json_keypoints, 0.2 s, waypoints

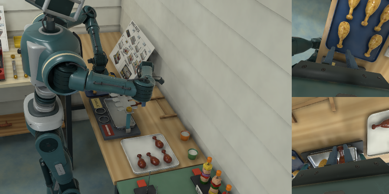R 462 -66 124, -1 0 -100, 0 -100 0, 20. L 289 224 62, -2 26 -97, 99 10 1, 34. Base. Camera -150 -1492 1209, 33 76 -56, 93 -34 9
{"right": {"points": [463.2, -65.4, 243.9, 462.2, -46.1, 123.8, 462.2, -85.7, 124.0]}, "left": {"points": [291.7, 192.9, 178.1, 316.6, 226.4, 62.3, 262.4, 221.0, 61.9]}, "base": [0.0, 0.0, 0.000]}

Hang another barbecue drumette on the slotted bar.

{"right": {"points": [463.7, -66.4, 243.7, 462.6, -47.6, 123.7, 462.9, -85.1, 123.7]}, "left": {"points": [290.3, 192.8, 175.5, 315.6, 226.2, 59.8, 261.4, 221.0, 59.3]}, "base": [0.4, 0.2, 0.000]}
